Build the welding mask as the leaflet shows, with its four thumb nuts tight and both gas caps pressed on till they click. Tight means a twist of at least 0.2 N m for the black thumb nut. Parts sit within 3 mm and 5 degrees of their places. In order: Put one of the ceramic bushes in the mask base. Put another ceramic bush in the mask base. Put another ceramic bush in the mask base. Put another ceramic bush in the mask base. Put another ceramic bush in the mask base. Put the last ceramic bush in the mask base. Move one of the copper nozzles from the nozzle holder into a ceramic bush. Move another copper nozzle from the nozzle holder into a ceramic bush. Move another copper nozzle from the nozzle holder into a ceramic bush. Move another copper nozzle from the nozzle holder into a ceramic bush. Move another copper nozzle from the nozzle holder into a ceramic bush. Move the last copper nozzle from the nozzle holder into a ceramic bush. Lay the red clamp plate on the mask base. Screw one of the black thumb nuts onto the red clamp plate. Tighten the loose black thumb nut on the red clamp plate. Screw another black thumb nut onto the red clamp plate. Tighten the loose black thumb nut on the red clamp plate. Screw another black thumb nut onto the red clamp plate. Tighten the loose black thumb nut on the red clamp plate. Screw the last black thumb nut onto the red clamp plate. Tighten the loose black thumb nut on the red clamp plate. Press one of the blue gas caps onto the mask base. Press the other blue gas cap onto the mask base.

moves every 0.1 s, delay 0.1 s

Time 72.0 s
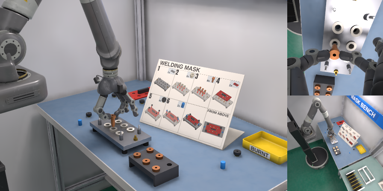C521 R462648573499600499575501567019t500477657i530595676m500519659r470595676e426487570

R501500499500501500500
hold
hold
hold
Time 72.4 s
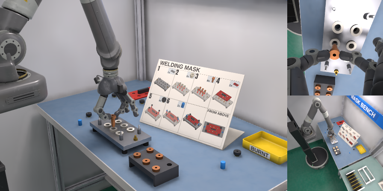C521 R462648573499600499575501566019t500477657i530595676m500519659r470595676e426487570

R500503501
R500506501
R500507501501500500500
R500507500
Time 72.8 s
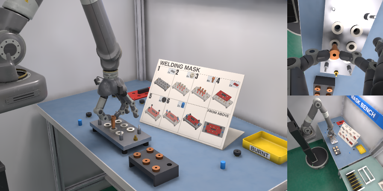C521 R462649573499600499575501566019t500477657i530595676m500519659r470595676e428488570

R500510499
R499514500
R500516500
R500515500
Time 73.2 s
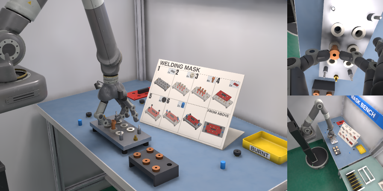C521 R462655573499600500575501566019t500477657i530595676m500519659r470595676e432491570

R500509500
hold
hold
hold
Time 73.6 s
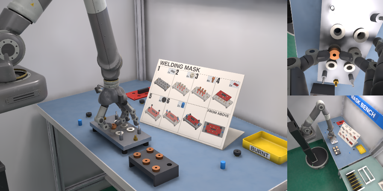C521 R462658573499600500575501566019t500477657i530595676m500519659r470595676e436494570

Rt500512494m500478487
R500499500t500504498m500492496
Rt500499500m500501500
R500498499t500498500m500502500
R500496499t500497500m500503500
